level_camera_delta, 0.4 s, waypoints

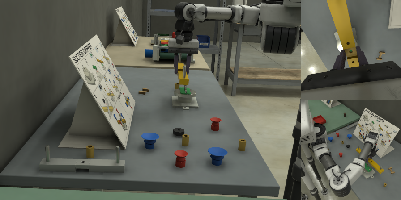R 131 316 1331, 0 100 0, -100 0 2, 32. Base. Camera 452, 1 31 95, 100 -3 0

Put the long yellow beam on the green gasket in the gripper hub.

R521516510500500500468
